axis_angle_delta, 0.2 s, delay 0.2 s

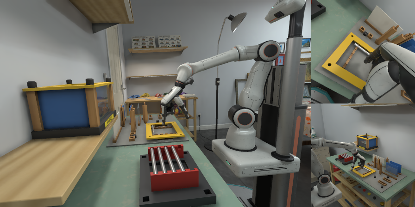R 431 -60 80, -20 0 -98, 98 0 -20, 88, tips 22 -10 177, 22 139 179, 9 61 105, -14 57 94, -30 55 84. Base. Camera 599 813 342, -7 -98 -18, -100 8 -5

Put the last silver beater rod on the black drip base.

position: -0.4 -0.1 -0.9; rotation: 0.03 0.01 -1.00 0.5; gripper: 6.2; thumb: 0.0 2.1 0.0; index: 0.0 -1.5 -0.1; middle: 0.0 0.0 0.0; ring: 0.0 0.0 0.0; little: 0.0 0.0 0.0
